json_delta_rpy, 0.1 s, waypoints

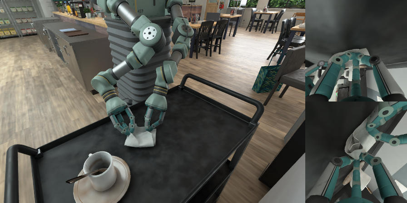R 461 -378 836, 77 0 -63, 63 -13 77, 1, tips 0 -6 148, 9 6 148, -7 6 148. L 492 -296 824, 22 -56 -80, 66 69 -30, 0, tips 0 4 146, 4 -5 147, -6 -4 146. Camera 862 -554 1279, -65 49 -57, 62 79 -2

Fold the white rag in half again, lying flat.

{"right": {"position": {"x": -2.7, "y": -4.9, "z": -0.1}, "rotation": {"roll": 0.0, "pitch": 0.0, "yaw": -0.1}, "grip": 0.27, "thumb": {"thumb_x": 0.0, "thumb_y": 27.8, "thumb_z": -19.2}, "index": {"index_x": -33.6, "index_y": -20.1, "index_z": -29.6}, "middle": {"middle_x": 34.4, "middle_y": -21.3, "middle_z": -30.8}}, "left": {"position": {"x": -0.7, "y": -0.6, "z": -2.3}, "rotation": {"roll": -0.4, "pitch": 0.0, "yaw": 0.0}, "grip": 0.25, "thumb": {"thumb_x": 0.0, "thumb_y": -25.2, "thumb_z": -17.4}, "index": {"index_x": -30.8, "index_y": 20.3, "index_z": -28.6}, "middle": {"middle_x": 29.1, "middle_y": 16.8, "middle_z": -25.5}}}
